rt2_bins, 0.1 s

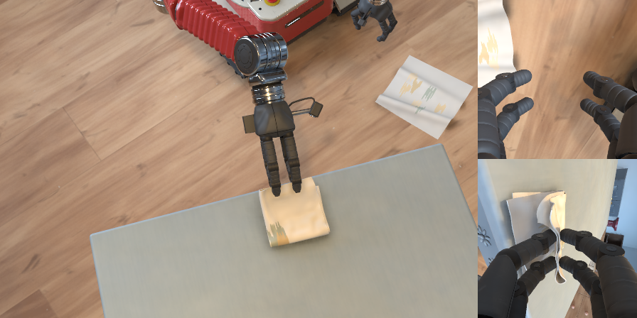R 911 -554 857, 79 -37 -49, 45 -21 87, 0, tips 19 -5 148, 18 11 148, -18 9 148, -18 -7 148. L 429 130 172, 0 0 -100, -95 -31 0, 57, tips 18 36 147, 18 -37 147, -18 -37 146, -18 37 146. Camera 1357 -884 2164, -37 20 -91, 58 81 -6

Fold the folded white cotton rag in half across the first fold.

0 126 129 127 129 130 128 255 128 128 128 128 128 128 128 128 128 128 128 128 128 128 128 128 128 128 140 128 128 128 128 128 128 128 128 128 128 128 128
